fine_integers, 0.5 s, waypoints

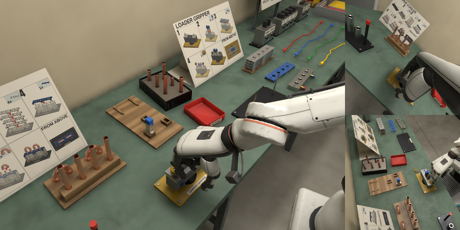R 466 95 112, 1 0 -100, 100 -5 1, 28, tips 21 29 177, 22 97 177, 9 62 105, -14 58 94, -30 55 85. Base. Camera 314 508 724, 35 -67 -66, -88 -47 1
46616,9539,11185,22673,21633,47,2832,2106,2949,17665,2181,9664,17730,884,6158,10521,-1390,5753,9384,-3013,5529,8455,0,0,0

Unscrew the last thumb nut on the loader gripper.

49920,6662,11095,22754,21644,-50,3187,2106,2969,17665,2083,10465,17842,862,6169,10459,-1394,5759,9377,-2978,5533,8441,0,0,0
